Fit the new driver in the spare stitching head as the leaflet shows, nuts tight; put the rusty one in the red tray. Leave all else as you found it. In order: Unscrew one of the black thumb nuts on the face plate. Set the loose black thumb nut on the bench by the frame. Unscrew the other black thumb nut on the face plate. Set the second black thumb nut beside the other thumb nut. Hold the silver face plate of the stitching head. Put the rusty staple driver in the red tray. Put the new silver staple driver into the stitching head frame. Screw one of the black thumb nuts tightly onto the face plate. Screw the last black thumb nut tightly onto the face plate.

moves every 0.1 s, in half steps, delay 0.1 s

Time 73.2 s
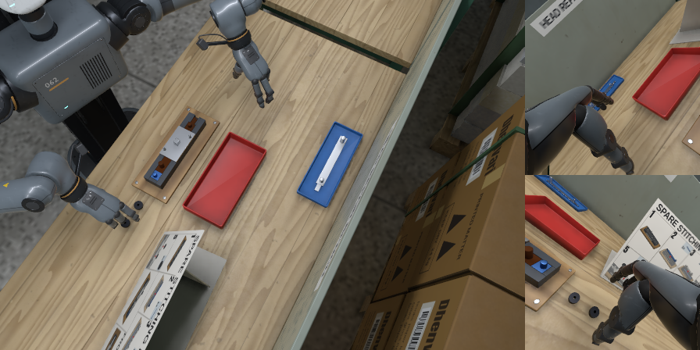C568 R414759327500600500588500452057t517495623i528593625m506544575r487541567e307721316 L497744413500600499429501571096t517513622i529394623m506393625r487460567e468739508

R541502581499514502500t500513500i499488500
R545502590499516502500t500511500i499489500
R545500594500518500500t500511500i499488500
R545500594500518500500t500511500i499488500
R545500594500518500500t500509500i499488500
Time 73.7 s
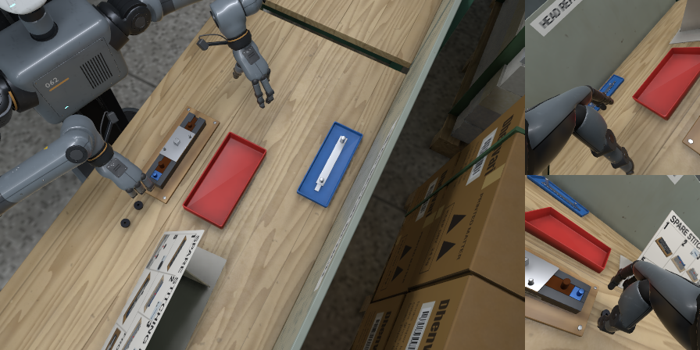C568 R426760350499600500579501439028t517514624i526574625m506544575r487541567e338727310 L497744413500600499429500571096t517513622i529394623m506393625r487460567e468739508

R547500595500516500500t500508500i500494500
R547500595500516500500t500508500i500496500e631468535
R543502593500516500500t500499499i500497499e617438544
R538502586500516500500t500505499i499491498m500500498r500500499e603428554
R531500566500514500500t500504500i500501500m500501500r500499500e576440549
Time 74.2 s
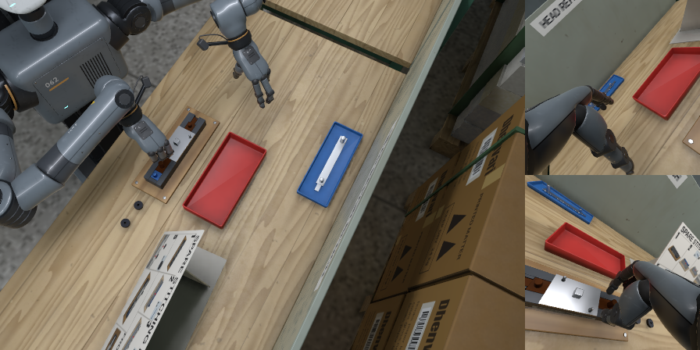C568 R438760375499600500569501427016t517521623i525564624m506544574r487541566e372716320 L497744413500600499429500571096t517513622i529394623m506393625r487460567e468739508

R522498543501508498500i500503501m500500501e545458535
R512498520501504498500t500501500i500502500m500500501r500500501e520476517
Rt500508498i499491497m500500498r500501499e507490508
R500500500t500501500i500501500m500499500r500501500
Rm500500501
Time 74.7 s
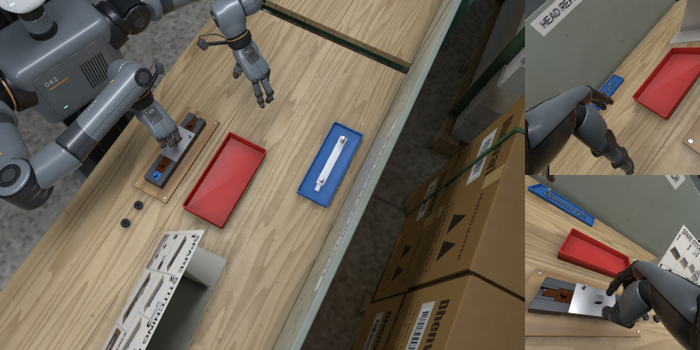C568 R441760381499600500565500424006t517529623i525561623m506544574r487541566e378710325 L497744413500600499429500571096t517513622i529394623m506393625r487460567e468739508

Rr500500501
hold
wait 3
R506508501
R513516500
R516522499
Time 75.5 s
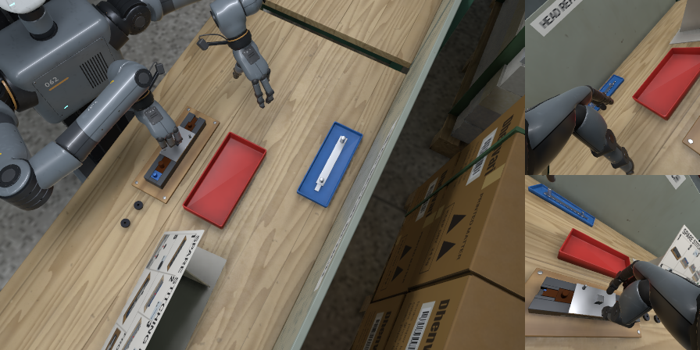C568 R442761381499600500565500424012t517527623i525566625m506544575r487541567e379711326 L497744413500600499429501571096t517513622i529394623m506393625r487460567e468739508

R513522498
R507522499
R503518499
R500510500
hold
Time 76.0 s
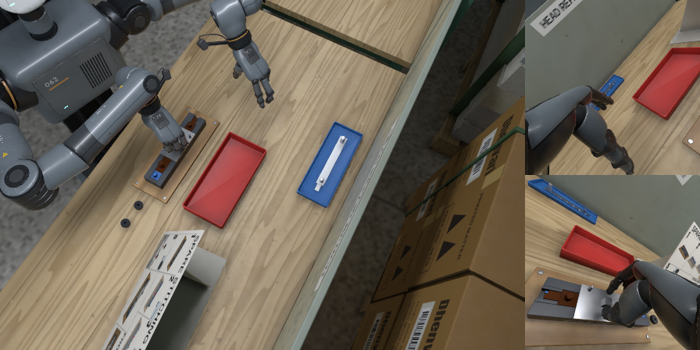C568 R444767381499600500565500424012t517527623i525566625m506544575r487541567e380713326 L497744413500600499429501571096t517513622i529394623m506393625r487460567e468739508

hold
R500500500t500503500i500498500 Lt500497501i500502501m500503500
Rt500505500i500496500 Lt500492502i499508501m500508500
Ri500496500 Lt500488502i499511501m500512500
Rt500502500i500496500 Lt500490501i499512500m500512500
Rt500499500i500496500 Lt500489500i499511500m500512500
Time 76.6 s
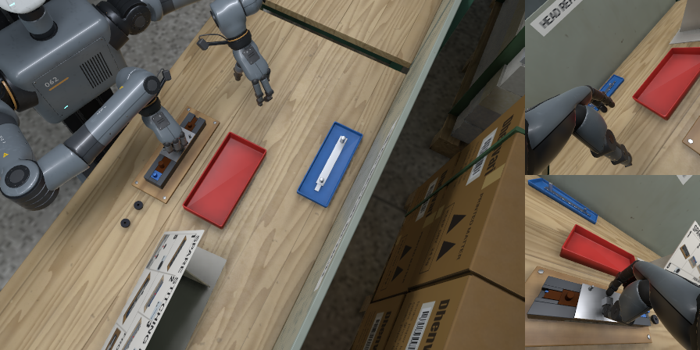C568 R444767381499600500566500424007t517530624i525562625m506544575r487541567e380713326 L497744413500600499429501571080t517502624i528406625m506405625r487460567e468739508

Ri500495500 Lt500491500i499512500m500512500
Ri500495500 Lt500490500i499512500m500512500
Ri500495500 Lt500490500i499511500m500512500
Lt500491500i499512500m500512500
Rt501506499i500495498m500500499r500500499 Lt500491500i499512500m500512500
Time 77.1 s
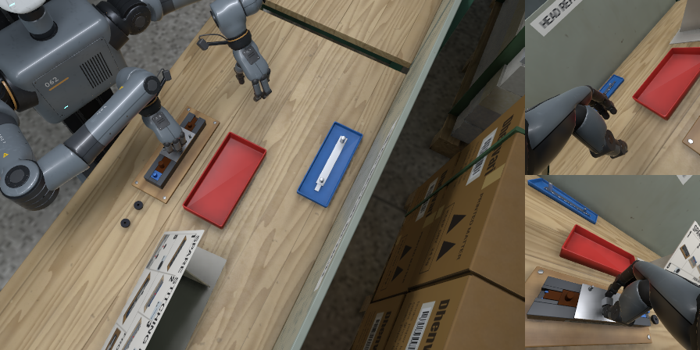C568 R445767381499600500565500424005t517529624i524557625m506544575r487541567e380713326 L497744413500600499429500571046t517487624i526425625m506424625r487460567e468739508

Rt501510497i500492496m500500497r500500497 Lt500491500i499511500m500511500
Rt501508498i500494497 Lt500490500i499506500m500505500
Rt500508499i499493498m500500497r500500497 Li500501500
Rt501507499m500500497r500500497 Lt500496499i500503499m500504499r500500499
Rm500500497r500500497 Lt500498500i500501500m500502500r500499500
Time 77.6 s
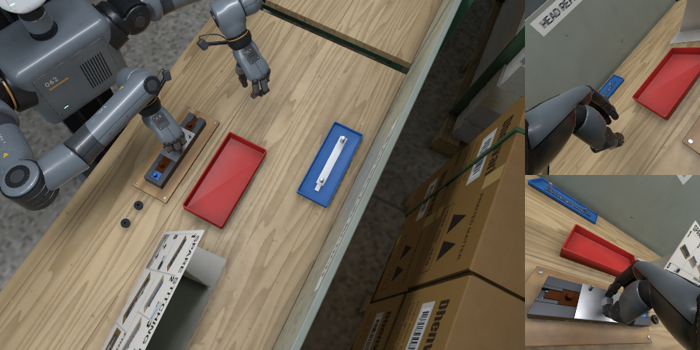C568 R444767381499600500565500424003t516531624i524556625m506544571r487541563e380713326 L497744413500600499429500571024t517475624i525435625m506434625r487460567e468739508

Rm500500497r500500497 Lt500497500i500502500m500501500r500499500
Lt500491498i500503499m500502499r500500499
Rm500500497r500501497 Lt500498500i500500499m500501500r500501500
Li500498500m500499500
R498500499m500500497 Lt500502501r500500501
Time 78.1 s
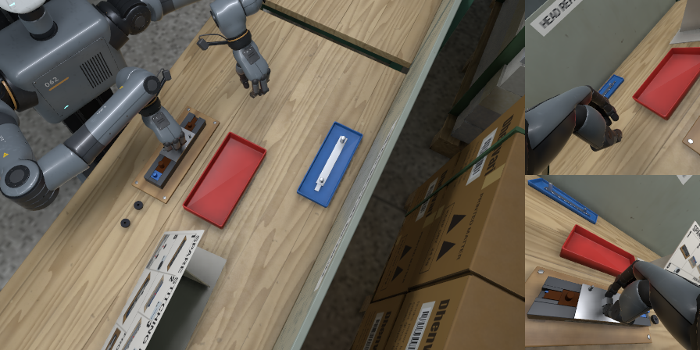C568 R445767381499600500565500424003t516531624i524556625m506544567r487542558e380713326 L497744413500600499429500571018t517471624i525436624m506436624r487460566e468739508

R498498499 Li500499501
R498486499
R499470497
R496456491t501508498i499492497m500501499r500501499
R489452478t501510497i499491496e471464487
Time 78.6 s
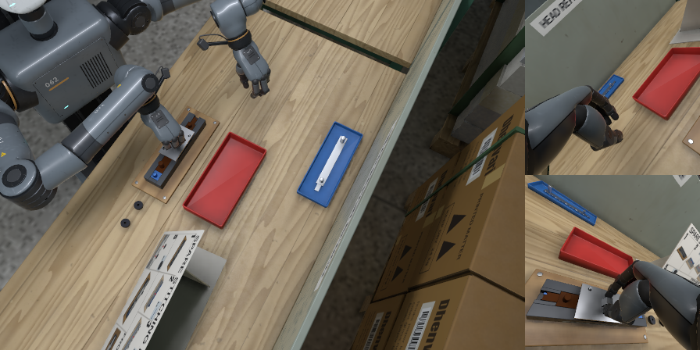C568 R444762380499600500565500424003t516531624i524556625m506544565r487542558e379710326 L497744413500600499429500571020t517471624i525435625m506435624r487460567e468739508

R474464447t502511497i499489496e441462471
R458480421t502513496i499488495e412476456 L495500497
R453490409t503514496i499486494e402494455 L482502486500502500500
R454492408t503515495i499485493r500500499 L467506473500504500500
R453492409 L447514458500506500500
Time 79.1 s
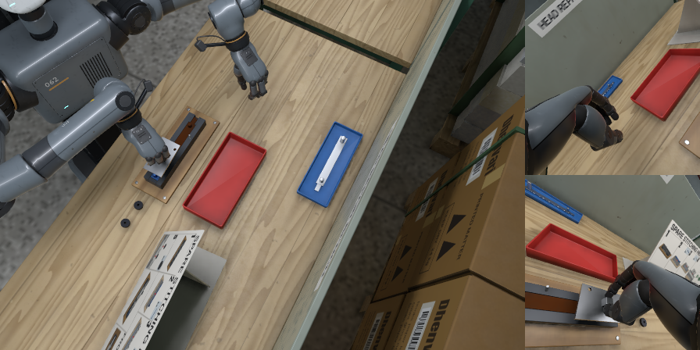C568 R434756360499600500566500424002t515532623i524555625m506545564r486543557e356706316 L494745410500600499430500572020t517471624i525435625m506435624r487460567e469738507

R452490411m500500499 L431520447500506500500
R451488408e389510487 L423520441500508500500e526472468
R452488407e389512496 L420520437500508500500e532476456
R453488405 L419520435500508500500e540490442
R454490408 L417520435498508499500e541504422
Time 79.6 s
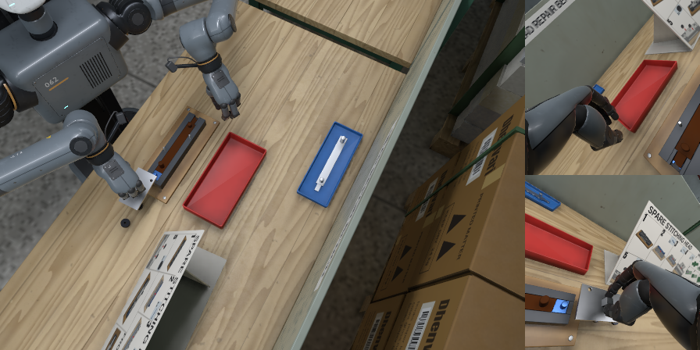C568 R421754335499600500566500425002t515532623i524555624m506545563r486543556e326707313 L473751394500600500435500576020t517471624i525435625m506435624r487460567e477731496

R453492409 L415520434497510501500e540520408
R452492411 L417522438499510502500e535530401
R454492412 L419522439499508502500
R457494418t505515496 L421522440500508500500
R467494435 L421520440500508500500
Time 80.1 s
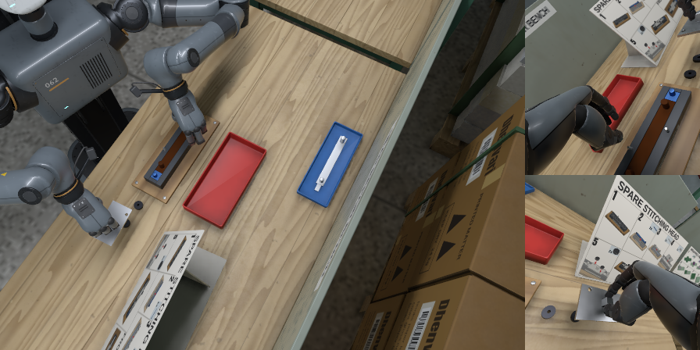C568 R408752312499600500566500425002t515532623i524555624m506545563r486543556e304706321 L451757377500600500442500581020t517471624i525435625m506435624r487460567e485737469

R477496458 L425520445498508499500
R488496480 L441516457498506499500
R497498496 L460510472499504502500e493516449
L481504488
L495502497
